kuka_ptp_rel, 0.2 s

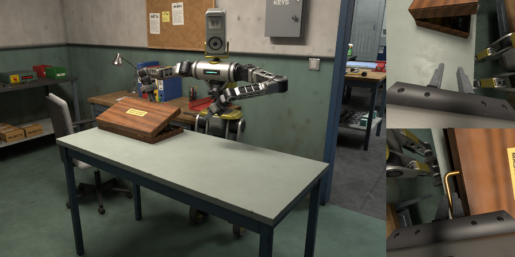R joints 119 118 -113 129 103 -95 -64, 229 -372 164, 1 37 -93, 99 -15 -5, 10. L joints 82 58 -93 108 123 -57 -64, 396 116 159, -12 -70 -71, -99 16 0, 30. Torso joints 466. Base. Camera 2037 950 680, -83 -47 -30, -49 87 -1

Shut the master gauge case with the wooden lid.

R: PTP_REL {A1 -2.04, A2 2.51, A3 -2.64, A4 0.80, A5 -2.90, A6 3.31, A7 -2.67}
R: GRIP(1.8)
